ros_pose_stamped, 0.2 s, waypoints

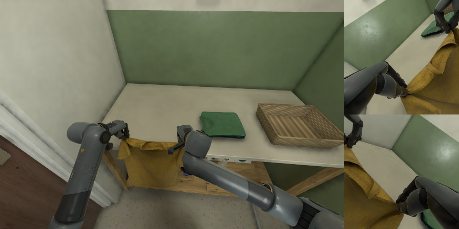R 514 3 862, 17 5 -98, 95 27 17, 0, tips 15 39 124, 24 50 125, 6 51 125, -13 48 121. L 512 279 861, 16 -5 -99, -93 32 -17, 0, tips 15 -40 125, 24 -54 126, 6 -52 126, -13 -47 121. Base. Head 6 43. Camera 132 8 1391, 73 7 -68, 10 -99 0
right_pose: {position: {x: 0.5142, y: 0.0034, z: 0.8620}, orientation: {x: 0.602, y: 0.794, z: 0.070, w: 0.052}}
right_gripper: {position: 0.0000}
right_thumb: {thumb_x: 0.0154, thumb_y: 0.0391, thumb_z: 0.1240}
right_index: {index_x: 0.0237, index_y: 0.0501, index_z: 0.1248}
right_middle: {middle_x: 0.0056, middle_y: 0.0509, middle_z: 0.1250}
right_ring: {ring_x: -0.0126, ring_y: 0.0475, ring_z: 0.1213}
left_pose: {position: {x: 0.5116, y: 0.2794, z: 0.8615}, orientation: {x: -0.577, y: 0.812, z: -0.067, w: 0.050}}
left_gripper: {position: 0.0000}
left_thumb: {thumb_x: 0.0154, thumb_y: -0.0399, thumb_z: 0.1250}
left_index: {index_x: 0.0240, index_y: -0.0536, index_z: 0.1259}
left_middle: {middle_x: 0.0056, middle_y: -0.0520, middle_z: 0.1264}
left_ring: {ring_x: -0.0126, ring_y: -0.0472, ring_z: 0.1211}
base: {forward: 0.0000, left: 0.0000, turn_left: 0.000}
head: {pan: 0.101, tilt: 0.752}

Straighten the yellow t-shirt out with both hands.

right_pose: {position: {x: 0.5143, y: 0.0033, z: 0.8623}, orientation: {x: 0.602, y: 0.794, z: 0.070, w: 0.051}}
right_gripper: {position: 0.0003}
right_thumb: {thumb_x: 0.0210, thumb_y: 0.0699, thumb_z: 0.1097}
right_index: {index_x: 0.0218, index_y: 0.0315, index_z: 0.1162}
right_middle: {middle_x: 0.0056, middle_y: 0.0415, middle_z: 0.1203}
right_ring: {ring_x: -0.0127, ring_y: 0.0482, ring_z: 0.1212}
left_pose: {position: {x: 0.5118, y: 0.2795, z: 0.8615}, orientation: {x: -0.577, y: 0.812, z: -0.067, w: 0.050}}
left_thumb: {thumb_x: 0.0214, thumb_y: -0.0747, thumb_z: 0.1094}
left_index: {index_x: 0.0220, index_y: -0.0328, index_z: 0.1166}
left_middle: {middle_x: 0.0056, middle_y: -0.0397, middle_z: 0.1199}
left_ring: {ring_x: -0.0131, ring_y: -0.0478, ring_z: 0.1211}
base: {forward: 0.0545, left: 0.0000, turn_left: 0.000}
head: {pan: 0.102, tilt: 0.754}
